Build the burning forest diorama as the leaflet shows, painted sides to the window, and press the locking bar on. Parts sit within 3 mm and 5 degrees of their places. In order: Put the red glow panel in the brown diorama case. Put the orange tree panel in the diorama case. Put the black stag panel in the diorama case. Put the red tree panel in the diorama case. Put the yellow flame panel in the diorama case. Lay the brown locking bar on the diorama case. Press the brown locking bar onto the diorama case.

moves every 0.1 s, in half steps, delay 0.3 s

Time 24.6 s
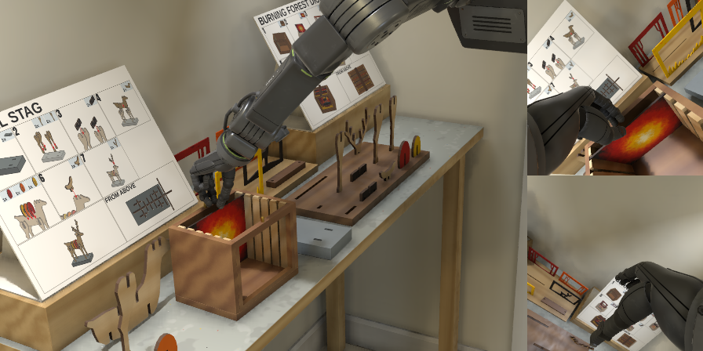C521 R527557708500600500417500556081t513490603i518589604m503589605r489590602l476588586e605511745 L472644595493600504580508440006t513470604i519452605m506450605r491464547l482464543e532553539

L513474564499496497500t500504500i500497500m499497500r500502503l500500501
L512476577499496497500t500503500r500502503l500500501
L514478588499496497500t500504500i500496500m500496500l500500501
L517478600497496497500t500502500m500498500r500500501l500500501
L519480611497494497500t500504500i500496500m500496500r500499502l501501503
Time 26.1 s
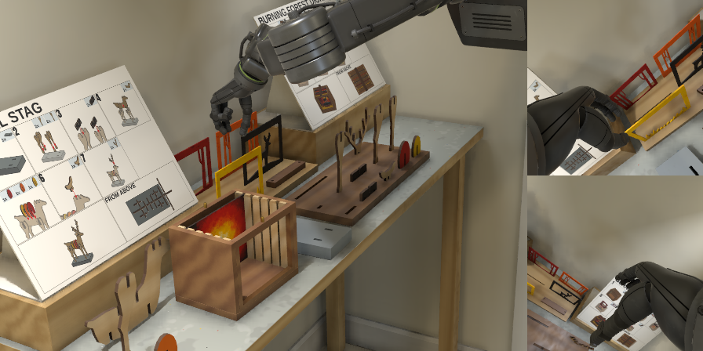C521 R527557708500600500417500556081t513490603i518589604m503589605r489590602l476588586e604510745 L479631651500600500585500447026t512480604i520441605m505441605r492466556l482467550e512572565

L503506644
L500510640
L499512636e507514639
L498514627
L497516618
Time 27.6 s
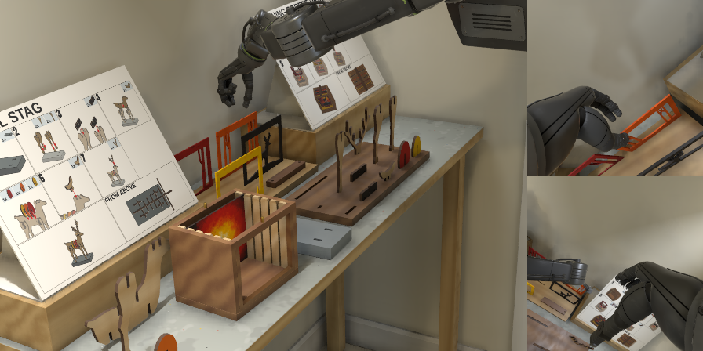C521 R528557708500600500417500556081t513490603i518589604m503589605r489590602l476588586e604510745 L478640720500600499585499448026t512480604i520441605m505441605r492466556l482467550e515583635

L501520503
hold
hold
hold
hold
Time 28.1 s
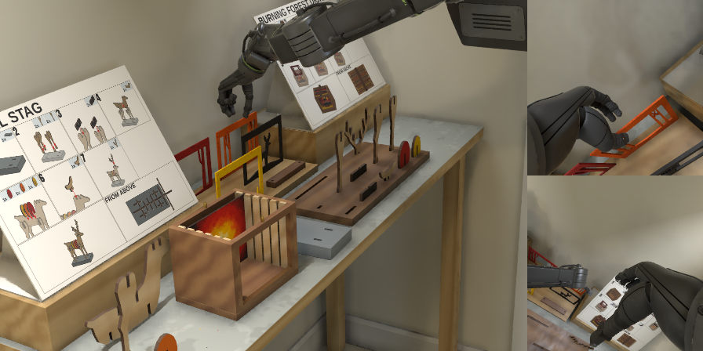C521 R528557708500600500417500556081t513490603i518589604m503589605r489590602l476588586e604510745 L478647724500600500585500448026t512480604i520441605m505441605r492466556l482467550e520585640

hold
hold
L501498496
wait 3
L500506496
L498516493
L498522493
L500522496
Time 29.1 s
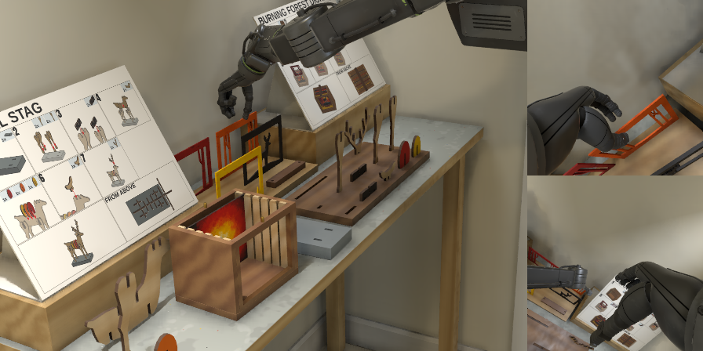C521 R528557708500600500417500556081t513490603i518589604m503589605r489590602l476588586e605510745 L477648723500600500585500448026t512480604i520441605m505441605r492466556l482467550e520585641

L500518496
L501512496503500499500
L501506496
hold
L501500496500500500500
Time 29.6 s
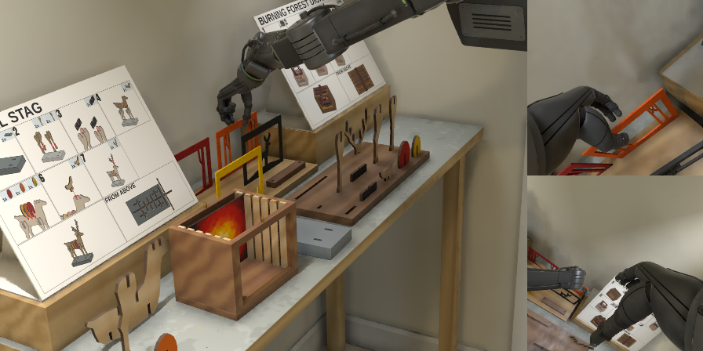C521 R528557708500600500417500556081t513490603i518589604m503589605r489590602l476588586e604510745 L477652723500600500585500448026t512480604i520441605m505441605r492466556l482467550e522586642

hold
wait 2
Lt500495500i500505500m500505500
hold
Li500505500m500505500
Lt500496500i500505500m500505500
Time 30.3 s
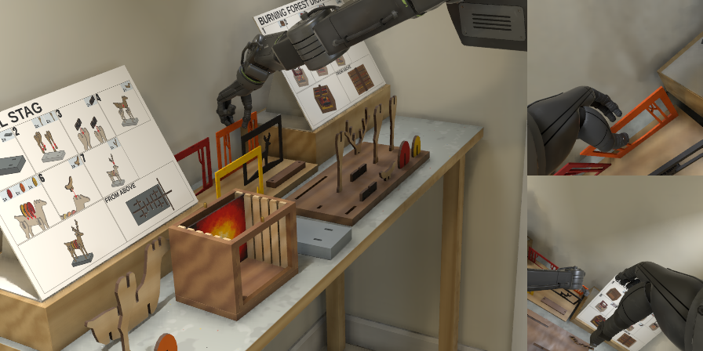C521 R528557708500600500417500556081t513490603i518589604m503589605r489590602l476588586e604510745 L477653723500600500585500448026t512480604i520441605m505441605r492466556l482467550e522587642

Li500505500m500505500
Lt500496500i500505500m500505500
Lt500496500i500506500m500506500
Lt500496500i500506500m500506500
Lt500496500i500506500m500506500
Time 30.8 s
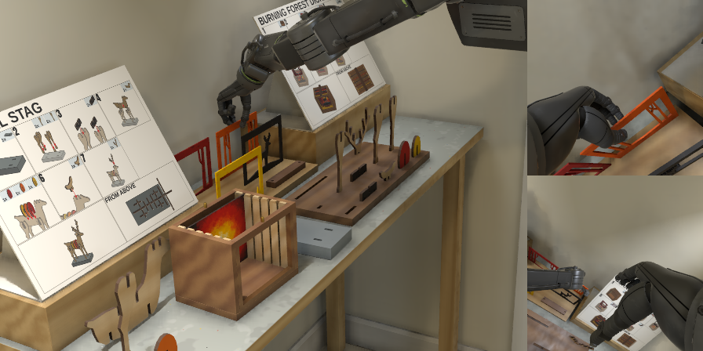C521 R528557708500600500417500556081t513490603i518589604m503589605r489590602l476588586e604510745 L477653723500600500585500448012t512474604i520449606m505449606r492466556l482467550e522587642

Lt500496500
Lt500499500m500501499
Lt502487495i498507497m500506496r500500499l501500499
Lt503474487i496513493m499512492r500500497l501500498
L503498499t505467481i495517491m498516490
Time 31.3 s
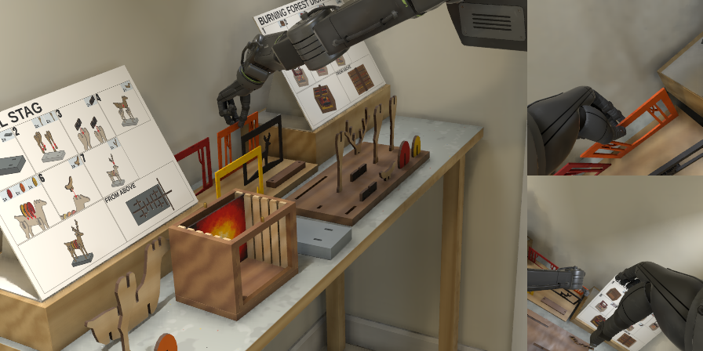C521 R528557708500600500417500556081t513490603i518589604m503589605r489590602l476588586e604510745 L477653723500600500585500448001t512470605i520456606m505456606r492466556l482467550e522587642

Ll501500498
Lr500500498l501500498
L503496497r500500498
L503494497r500500498l500500498
L503490497
L501484496r500500498l500500498
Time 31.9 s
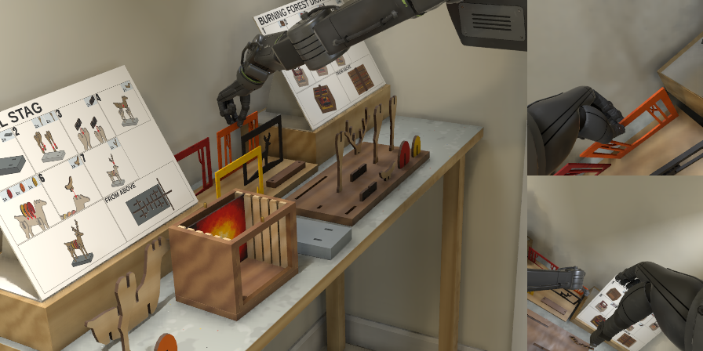C521 R528557708500600500417500556081t513490603i518589604m503589605r489590602l476588586e604510745 L477653723500600500585500448000t513467604i520457605m506457605r492466553l483467548e522587642

L501480496
L501474496
L501470496r500499498l500499499
L503464497e483482494
L503456497
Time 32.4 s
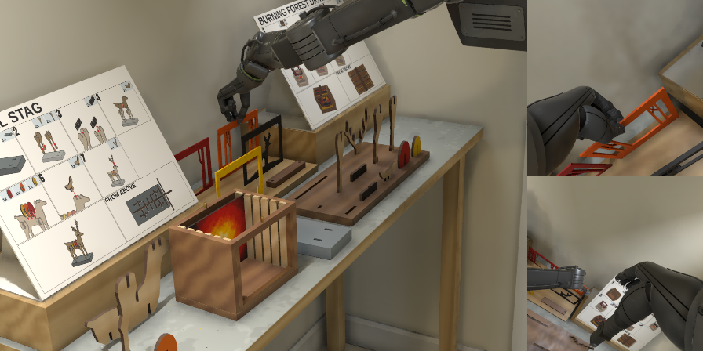C521 R528557708500600500417500556081t513490603i518589604m503589605r489590602l476588586e605510745 L477651723500600500585500448000t513467604i520457605m506457605r492467550l482467545e521586641

L501444496
L501434496t504470483r500499499l500499499
L501422496
L501414496
L501408496
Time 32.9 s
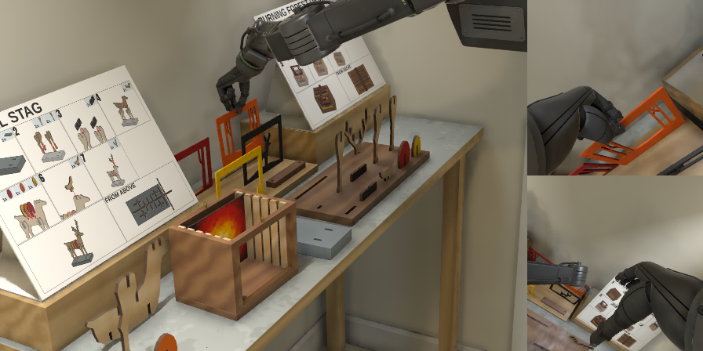C521 R528557708500600500417500556081t513490603i518589604m503589605r489590602l476588586e605510745 L477644723500600500585500448000t513466604i520457605m506457605r492466548l482466544e517583638

L501408498
L503412499
L502418501
L502432501e490464503
L503448499
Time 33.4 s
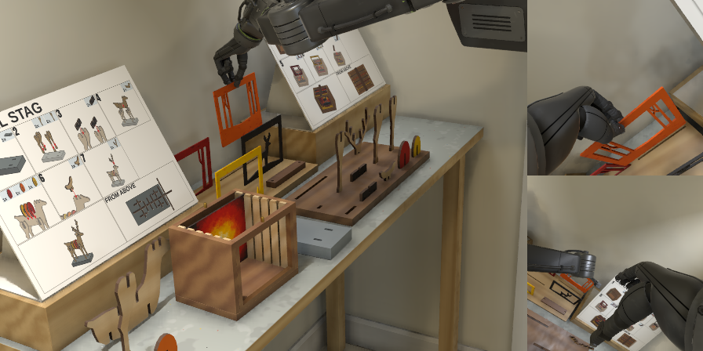C521 R528557708500600500417500556081t513490603i518589604m503589605r489590602l476588586e605510745 L476627723500600501585500448000t513466604i520457605m506457605r492465547l482465543e513577635

L503466499
hold
hold
hold
hold
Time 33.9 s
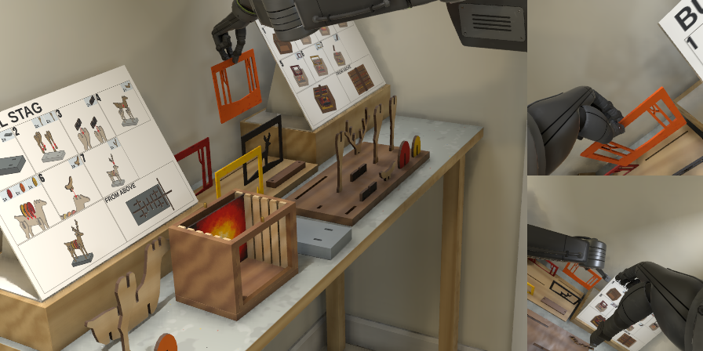C521 R528557708500600500417500556081t513490603i518589604m503589605r489590602l476588586e605510745 L476614723500600500585500448000t513466604i520457605m506457605r492465547l482465543e511571635

L504498484
L506496472
L509496459501502503500
L509494452
L510494444501502503500e478496443
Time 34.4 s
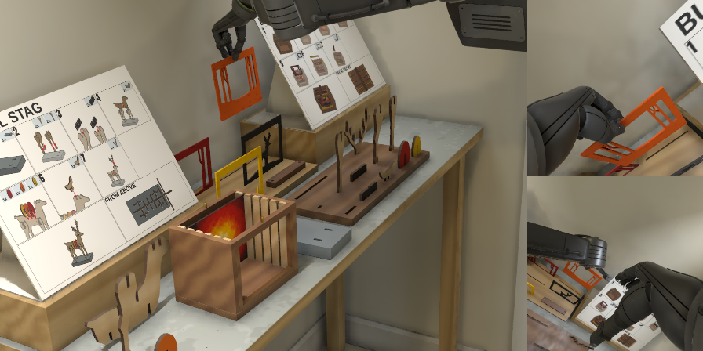C521 R528557708500600500417500556081t513490603i518589604m503589605r489590602l476588586e605510745 L477613722500600500585500448000t513466604i520457605m506457605r492465547l482465543e510571635

L512494438e476486438
L512496432501502503500
L512496426501502503500e476482425
L512498421501502503500e478476421
L511496417501502503500
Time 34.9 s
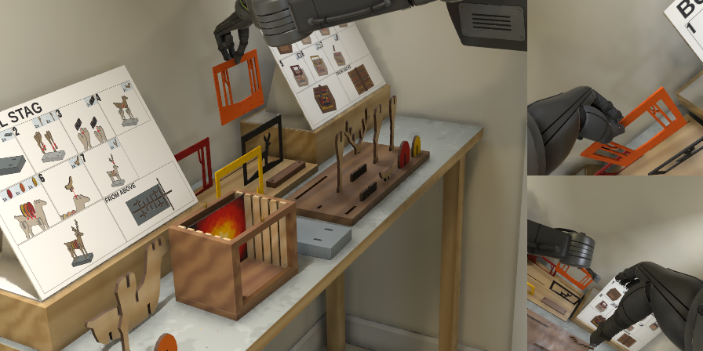C521 R528557708500600500417500556081t513490603i518589604m503589605r489590602l476588586e605510745 L478612712498600501585502447000t513466604i520457605m506457605r492465547l482465543e506571624

L513498413
L512496411501502503500
L511496406501502503500
L511494402501502503500
L510496397501502503500m498517489r499499499
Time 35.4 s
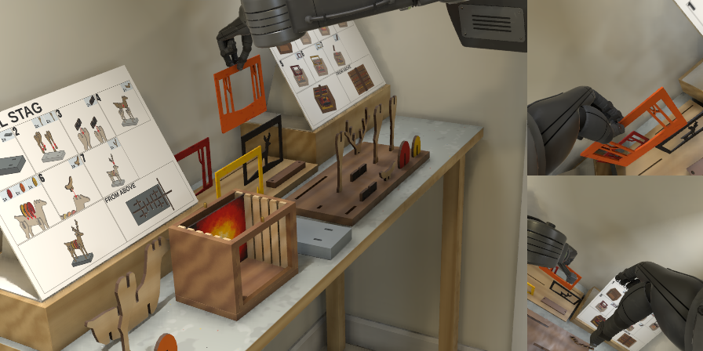C521 R528557708500600500417500556081t513490603i518589604m503589605r489590602l476588586e605510745 L480612696496600503584505446000t513466604i520457605m506457605r492465547l482465543e502568607

L509496395500502504500e515484397
L507496394500502504500
L507496394500502504500m499516490
L505498393503502503500
L504498395503502503500
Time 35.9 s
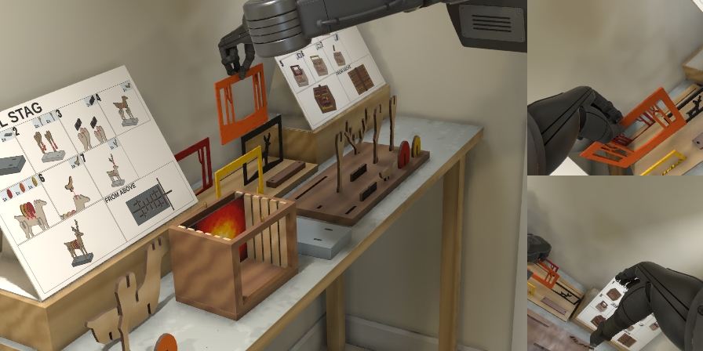C521 R527557708500600500417500556081t513490603i518589604m503589605r489590602l476588586e605510745 L482611676493600505583509445000t512466604i520457605m505457605r491464547l482465543e503567587

L503498394501502503500
L503498394
L501500394
L499500393
L497502392
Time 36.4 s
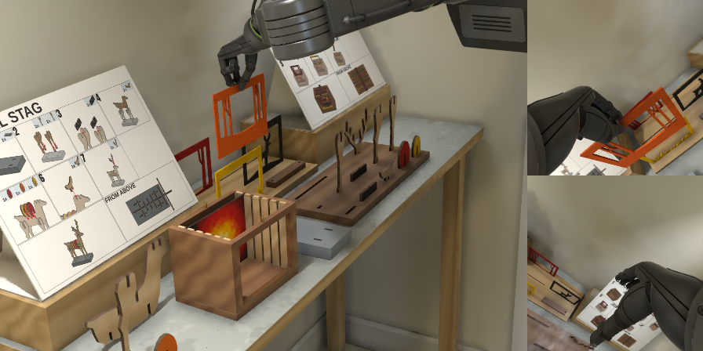C521 R527557707500600500417500556081t513490603i518589604m503589605r489590602l476588586e605510745 L482611654490599507582512444000t512466603i520457605m505457605r491464547l482465543e511563565

L496502394
L495500398
L494498400
L493498404
L491498407
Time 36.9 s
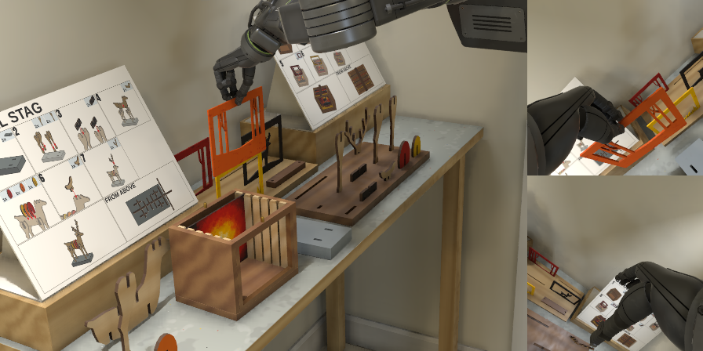C521 R527557707500600500417500556081t513490603i518589604m503589605r489590602l476588586e604510745 L481612633490599506582512444000t512466603i520457605m505457605r491464547l482465543e524556546

L492500412
L491500416
L489500419
L490500424
L489500430
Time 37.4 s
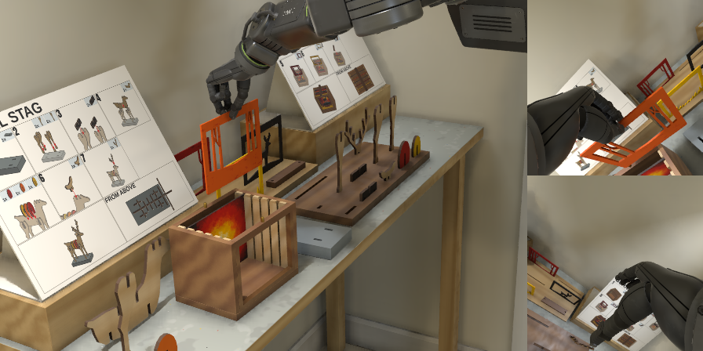C521 R527557707500600500417500556081t513490603i518589604m503589605r489590602l476588586e604510745 L479612613490599506582512444000t512466603i520457605m505457605r491464547l482465543e537549536

L489502436
L488506445
L491512450
L490514458
L494516464
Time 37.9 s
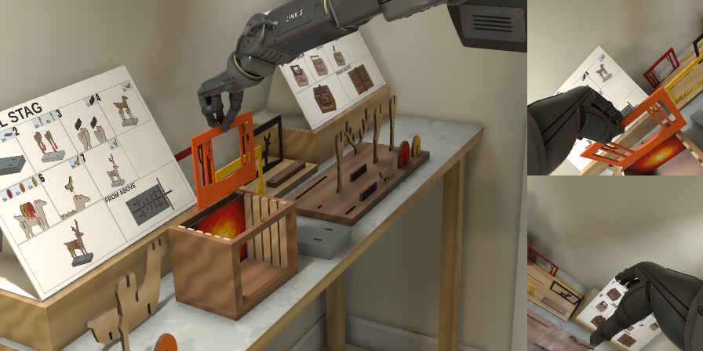C521 R527557707500600500417500556081t513490603i518589604m503589605r489590602l476588586e604510745 L476612599490599506582512444000t512466603i520457605m505457605r491464547l482465543e546543532

L496510477
hold
hold
hold
hold
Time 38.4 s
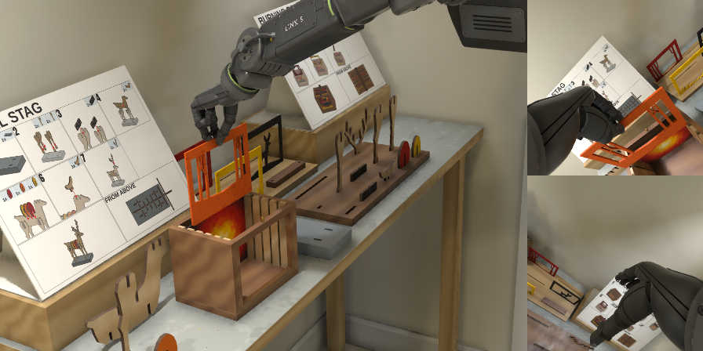C521 R527557707500600500417500556081t513490603i518589604m503589605r489590602l476588586e604510745 L474615591490599506582512444000t512466603i520457605m505457605r491464547l482465543e548540531

hold
L504498501
L505498504
hold
L505498504
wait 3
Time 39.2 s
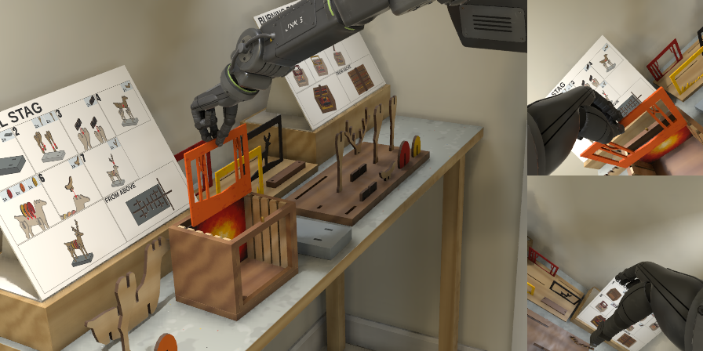C521 R527557707500600500417500556081t513490603i518589604m503589605r489590602l476588586e604510745 L474616591490599506582512444000t512466603i520457605m505457605r491464547l482465543e548540532

L506506502503502503500
L509512503504502506500
L509510503
hold
hold
Lt504471483
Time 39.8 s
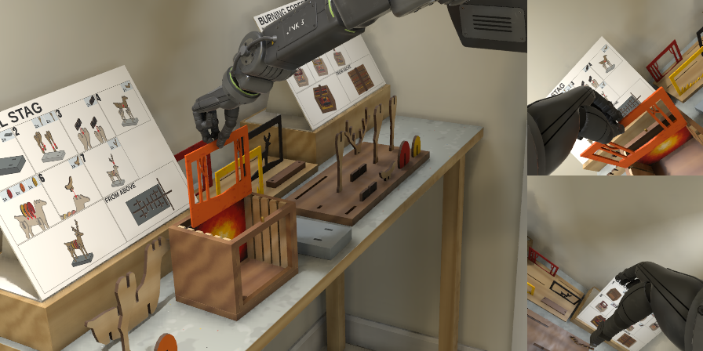C521 R527557707500600500417500556081t513490603i518589604m503589605r489590602l476588586e604510745 L475617591489599508581514443000t512466603i520457605m505457605r491464547l482465543e548541531

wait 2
L504502501
L506504502
L504506501
L504506501
L503506499
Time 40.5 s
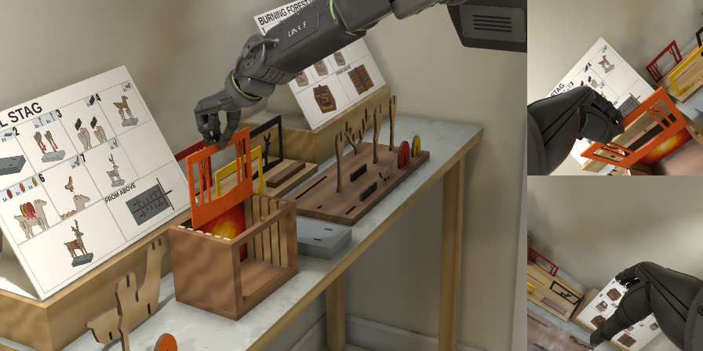C521 R527557707500600500417500556081t513490603i518589604m503589605r489590602l476588586e604510745 L475618592488599508581515443000t512466603i520457605m505457605r491464547l482465543e548541531

L503508499
L502508501
L503510503
L503512503
L504514501
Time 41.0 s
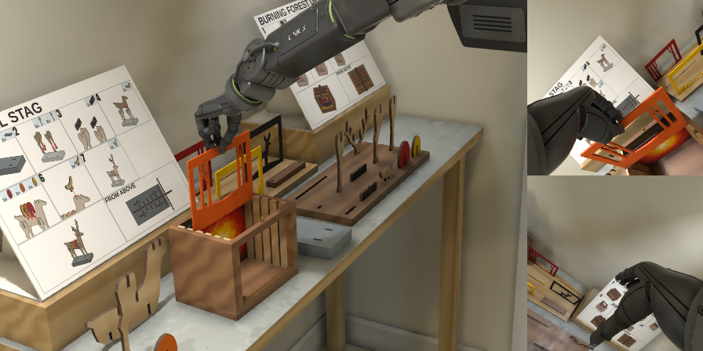C521 R527557707500600500417500556081t513490603i518589604m503589605r489590602l476588586e604510745 L475619592488599508581515443000t512466603i520457605m505457605r491464547l482465543e547542531

hold
hold
hold
hold
L504506501
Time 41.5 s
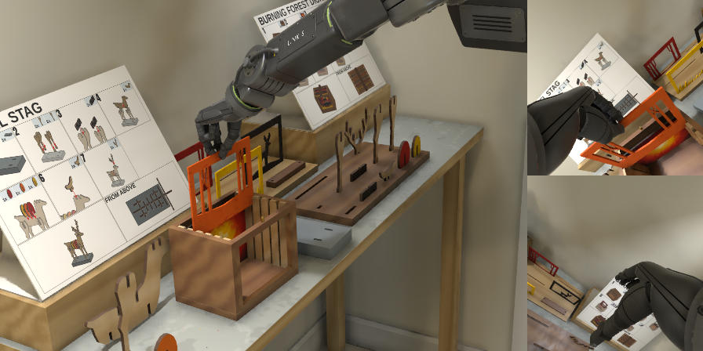C521 R527557707500600500417500556081t513490603i518589604m503589605r489590602l476588586e604510745 L475622592488599508581515443000t512466603i520457605m505457605r491464547l482465543e546544531

L504512501
L504520500
L503526499
L503532499t504472484
L504536500
L504538500
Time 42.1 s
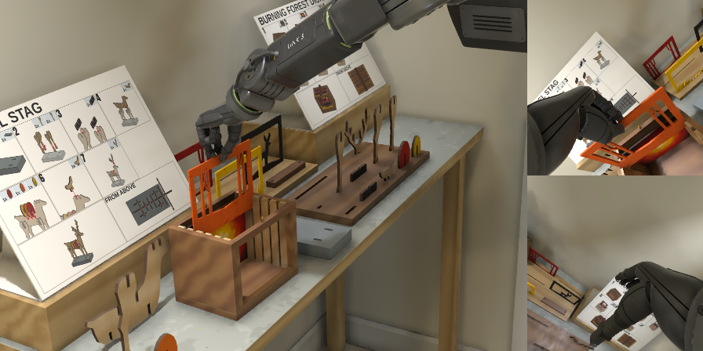C521 R527557707500600500417500556081t513490603i518589604m503589605r489590602l476588586e604510745 L475624592488599508581515443000t512466603i520457605m505457605r491464547l482465543e546545532

L504540500
L504540501
L502542501
L502542501
L502542501
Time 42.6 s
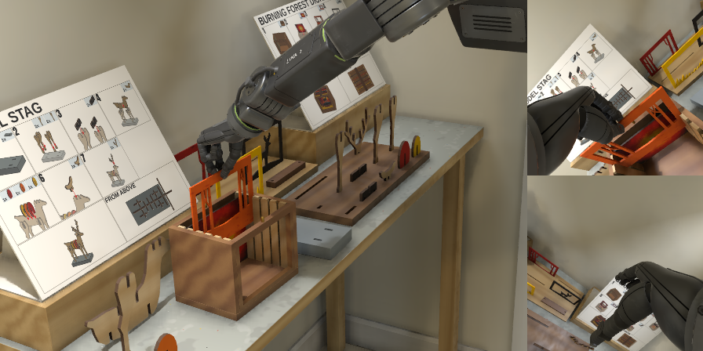C521 R527557707500600500417500556081t513490603i518589604m503589605r489590602l476588586e604510745 L475631592488599508581515443000t512466603i520457605m505457605r491464547l482465543e544549532

L504540501
L504540501
L504536501
L502532501
L502528501
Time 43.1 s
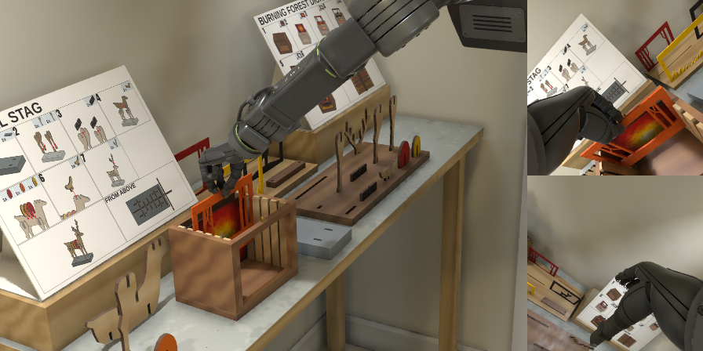C521 R527557707500600500417500556081t513490603i518589604m503589605r489590602l476588586e605510745 L475640592488599508581515443000t512466603i520457605m505457605r491464547l482465543e541554534

L504522501
hold
hold
hold
hold
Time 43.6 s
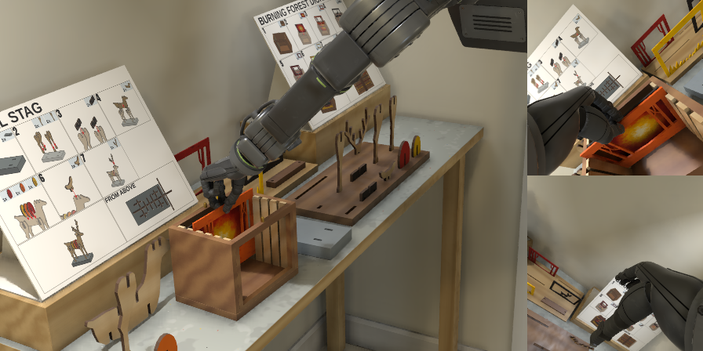C521 R527557707500600500417500556081t513490603i518589604m503589605r489590602l476588586e605510745 L475647592488599508581515443000t512466603i520457605m505457605r491464547l482465543e538557536

hold
Lt501485494i498509497m500508496
L503498499t499500500i500501500m500501500
Lt500501500i500499500m500499500
Lt500501500i500496501m499498500
Lt500501499i500495500m500498499
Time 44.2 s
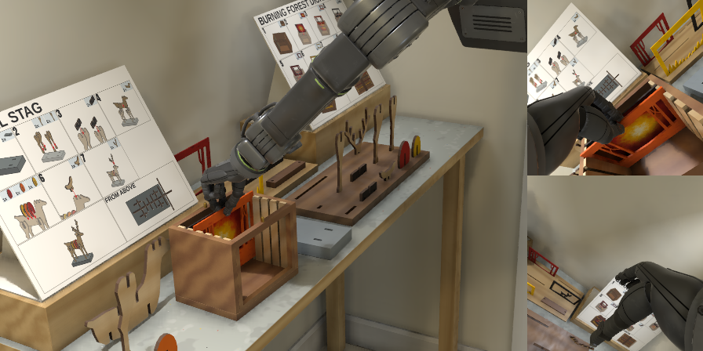C521 R527557707500600500417500556081t513490603i518589604m503589605r489590602l476588586e605510745 L475648592488599508581515443000t512467604i520456606m505457605r491464547l482465543e538558536

Lt500501499i500494500m500498499
Li500495500
Li500498499m500498500
Lt500500501i501495500r500501503l500501501
Li501494500l500502505
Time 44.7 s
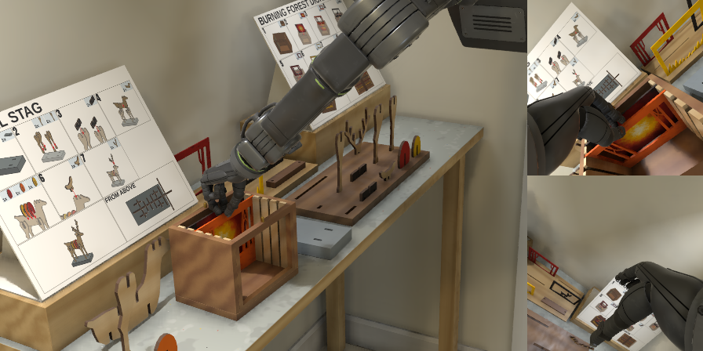C521 R527557707500600500417500556081t513490603i518589604m503589605r489590602l476588586e604510745 L475648592488599508581515443003t512470603i519454606m505454605r491464547l482465543e538558536

Li501494500m500499500
Li501495499r500500502
Li501496499l501500502
Li501497499r500500502
L504496501i500500499l501500501
L502490501r500500502l500500502
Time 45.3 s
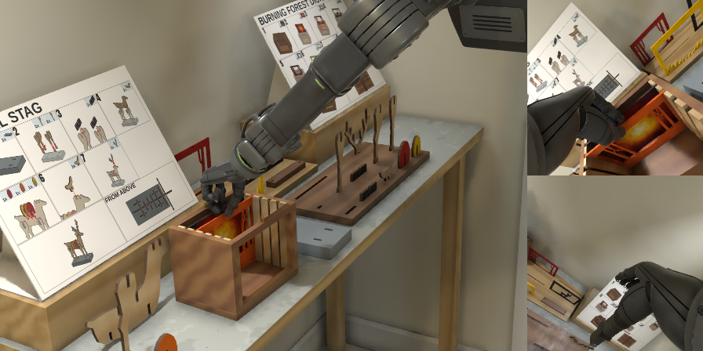C521 R527557707500600500417500556081t513490603i518589604m503589605r489590602l476588586e604510745 L475648592488599508581515443005t512470604i520452607m505452605r491465550l481467548e538558536

L502480501
L504470501r500500502l500500501
L502460505
L505452515
L507448528t500502500i500498500m500497500r500501501
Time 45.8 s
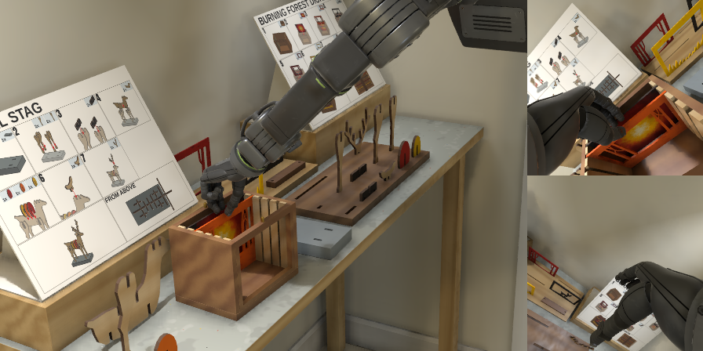C521 R527557707500600500417500556081t513490603i518589604m503589605r489590602l476588586e604510745 L475647592488599508581515443006t512470604i520451605m505452605r491465553l482467550e538557535

L511454540
L514464550499498497500t500504500i500497500m500497500
L517472559498498495500i500497500m500497500r500500501
L519476569496498494500t501503500i500497500
L523478583496498494500t501503500i500497500m500497500
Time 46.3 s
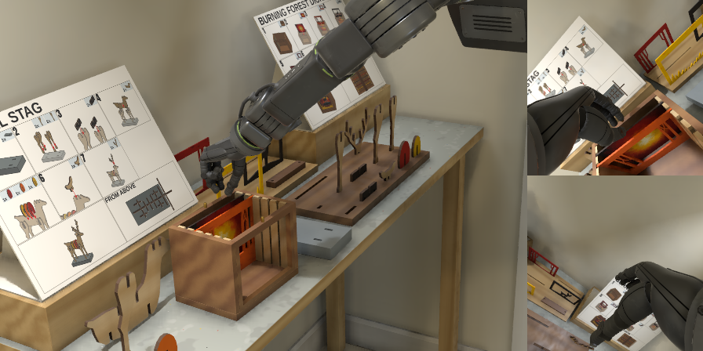C521 R527557707500600500417500556081t513490603i518589604m503589605r489590602l476588586e604510745 L476638595488599508581515443009t512471604i520450605m505449605r491466555l482467550e540554534

L528478593496496494500t500503500i500497500m500497500
L531480607496496492500t500504500i500496500m500496500
L534480617496496492500
L535484626496496492500t500503500i500497500m500497500
L535486630496496492500t500502500
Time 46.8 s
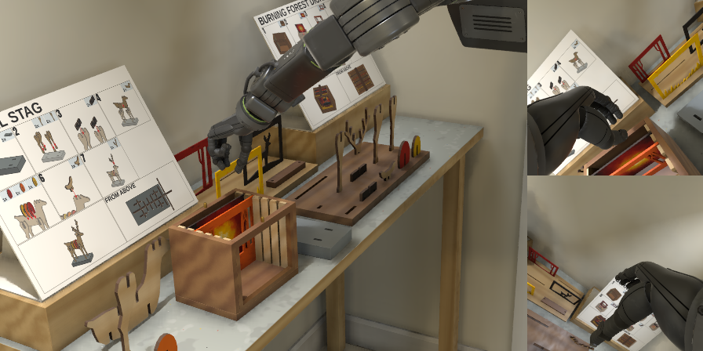C521 R527557707500600500417500556081t513490603i518589604m503589605r489590602l476588586e604510745 L479634610491599505583510445018t513476604i520445605m505445605r491466556l482467550e534554538

L536490633495496492500
L532492633e416518612
L528494632496498494500
L526496633
L522498636
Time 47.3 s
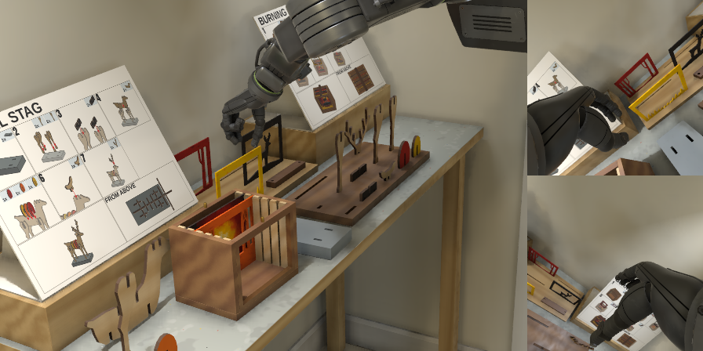C521 R527557707500600500417500556081t513490603i518589604m503589605r489590602l476588586e604510745 L486631635497600502585504447025t512479604i520441605m505441605r491466556l482467550e519558552

L522502638
L519506639e463520642
L517510640
L514510635
L514510631
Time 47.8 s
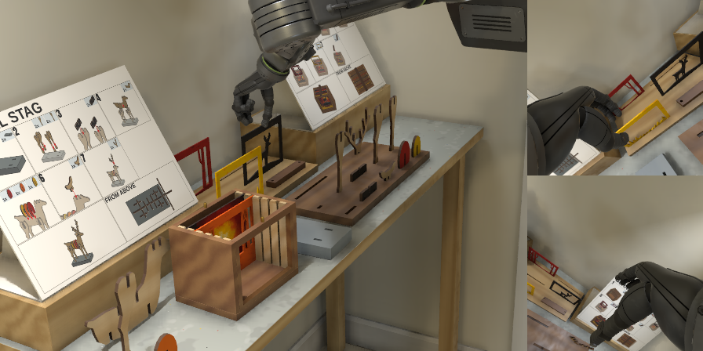C521 R527557707500600500417500556081t513490603i518589604m503589605r489590602l476588586e604510745 L489631659500600500585500448026t512480604i520441605m505441605r491466556l482467550e505562577

L509512620e504518623
L505516613
L503518601
L501518590
L503520573
